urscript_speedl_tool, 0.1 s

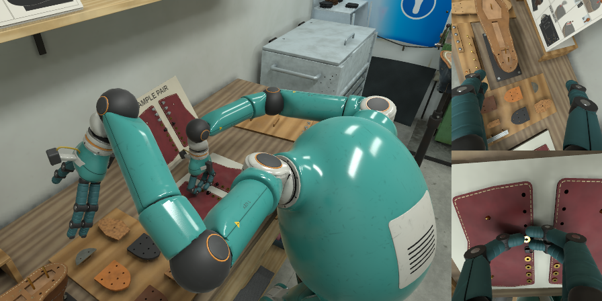R -82 765 838, 0 100 0, 56 0 83, 3, tips 0 -12 130, 12 7 131, -12 10 131. L -319 482 489, -54 82 -18, -55 -19 81, 126, tips 0 75 145, 12 -74 147, -12 -74 147. Base. Camera 1611, 0 58 81, 100 0 0

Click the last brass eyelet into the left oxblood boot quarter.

speedl(in_tool([0.000, 0.000, 0.000, 0.00, 0.00, 0.00]), a=5) # right
rq_move(255) # right
set_thumb([0.000, 0.017, -0.008]) # right
set_index([0.000, 0.000, 0.000]) # right
set_middle([0.000, -0.011, -0.004]) # right
speedl(in_tool([0.000, 0.000, 0.000, 0.00, 0.00, 0.00]), a=5) # left
rq_move(0) # left
set_thumb([0.000, 0.000, 0.000]) # left
set_index([0.000, 0.000, 0.000]) # left
set_middle([0.000, 0.000, 0.000]) # left
set_base([0.000, 0.000, 0.00])
